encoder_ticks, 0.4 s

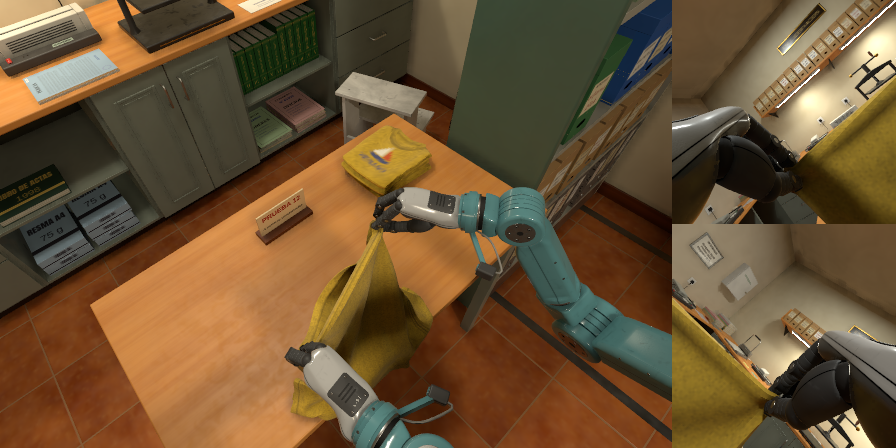R joints 47 17 -9 111 42 -63 -8, 620 -142 319, 61 33 -72, 58 43 69, 0, tips 16 35 125, 22 49 125, 4 45 124. L joints 93 29 -90 131 2 -110 95, 532 98 301, 72 6 -69, -68 -15 -72, 0, tips 15 -37 125, 22 -50 126, 3 -48 126. Torso joints 284. Base. Camera 329 174 880, 48 -37 -80, -66 -75 -5
2587,2245,1945,3309,2522,1327,1952,0,16,35,125,22,49,125,4,45,124,3105,2381,1027,3540,2068,797,3127,0,15,-37,125,22,-50,126,3,-48,126,284,0,0,2048

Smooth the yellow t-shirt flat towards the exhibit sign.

2581,2239,1945,3303,2514,1337,1954,0,18,66,110,19,28,115,5,37,120,3106,2389,1027,3531,2071,817,3119,0,19,-68,110,19,-30,116,6,-36,119,284,0,0,2048
